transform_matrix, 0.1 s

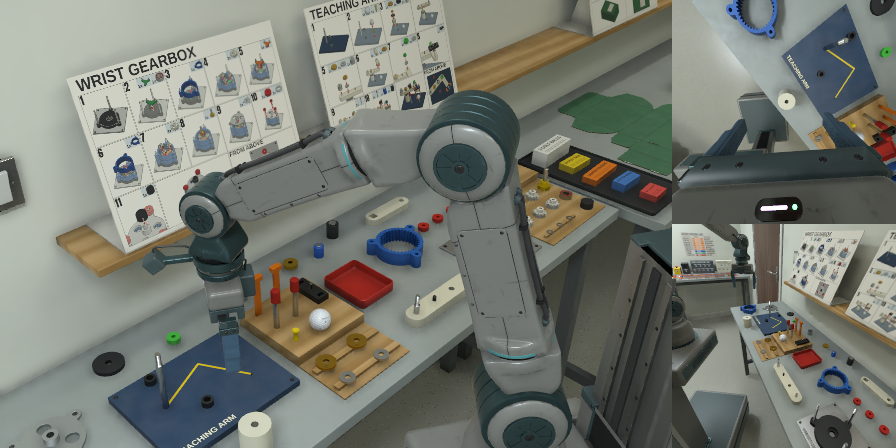R 417 -223 262, 0 0 -100, 0 -100 0, 110. Base. Camera 473 632 989, -21 -82 -54, -97 25 0
matrix: 1.000 0.000 0.000 0.417 0.000 -1.000 0.000 -0.223 0.000 0.000 -1.000 0.262; gripper: 0.110
base: 0.000 0.000 0.000

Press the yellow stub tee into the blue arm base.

matrix: 1.000 0.000 0.000 0.417 0.000 -1.000 -0.001 -0.223 0.000 0.001 -1.000 0.237
base: 0.000 0.000 -0.001
